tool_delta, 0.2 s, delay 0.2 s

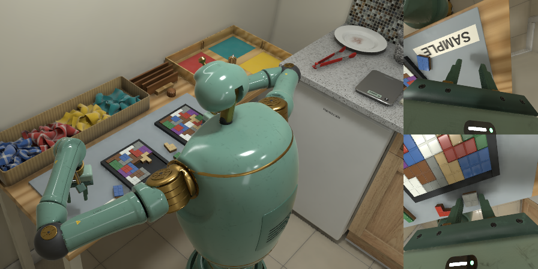R 154 1185 1330, 0 100 -1, 73 0 68, 37. L -304 1133 925, 0 100 0, -96 0 -26, 41. Base. Camera 1215, 6 67 74, 100 -9 0

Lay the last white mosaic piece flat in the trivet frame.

R499501499500501500494 L500500500 B500500500
